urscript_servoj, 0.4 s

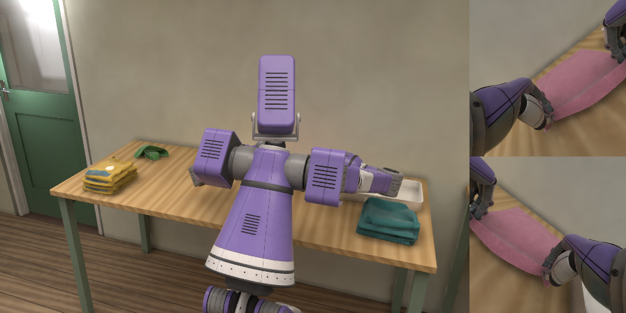R joints 97 38 -79 113 30 -80 73, 557 -74 40, 11 0 -99, 99 5 11, 0, tips 17 42 122, 21 57 125, 4 56 124, -12 53 122. L joints 76 38 -51 114 26 -83 52, 563 122 39, 10 0 -99, -99 6 -10, 0, tips 17 -41 123, 21 -57 125, 4 -55 124, -13 -52 122. Torso joints 353. Base. Camera -1086 -351 879, 85 35 -39, 38 -93 -1
servoj([1.7005, 0.6604, -1.3714, 1.9785, 0.5237, -1.3910, 1.2691]) # right
rq_move(255) # right
set_thumb([0.017, 0.042, 0.122]) # right
set_index([0.021, 0.057, 0.125]) # right
set_middle([0.004, 0.056, 0.124]) # right
set_ring([-0.012, 0.053, 0.122]) # right
servoj([1.3289, 0.6664, -0.8882, 1.9945, 0.4463, -1.4407, 0.9060]) # left
rq_move(255) # left
set_thumb([0.017, -0.041, 0.123]) # left
set_index([0.021, -0.057, 0.125]) # left
set_middle([0.004, -0.055, 0.124]) # left
set_ring([-0.013, -0.052, 0.122]) # left
set_torso([0.353])
set_base([0.000, 0.000, 0.0000])

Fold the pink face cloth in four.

servoj([1.6939, 0.6682, -1.4073, 2.1402, 0.4141, -1.4923, 1.3793]) # right
set_thumb([0.017, 0.054, 0.117]) # right
set_index([0.020, 0.048, 0.122]) # right
set_middle([0.005, 0.053, 0.124]) # right
servoj([1.2608, 0.7786, -0.8756, 2.1881, 0.3830, -1.4423, 0.9884]) # left
set_thumb([0.017, -0.055, 0.118]) # left
set_index([0.020, -0.046, 0.121]) # left
set_middle([0.005, -0.051, 0.123]) # left
set_ring([-0.013, -0.051, 0.122]) # left
